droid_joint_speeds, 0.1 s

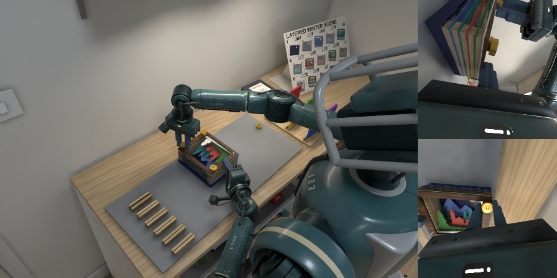R joints 84 -1 -82 38 -100 90 113, 606 -31 899, 1 0 -100, 96 26 1, 22. L joints 18 18 -64 112 -45 -40 -24, 444 -74 895, 85 -52 -5, 4 -3 100, 0. Torso joints 365. Base. Camera 10 515 1694, 48 -55 -69, -73 -68 3

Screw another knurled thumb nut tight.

[0.00, -0.01, 0.00, -0.02, 0.00, 0.00, -0.01, 0.67, 0.00, 0.00, 0.00, 0.00, 0.00, 0.00, 0.00, 1.00, 0.000, 0.000, 0.000, 0.00]
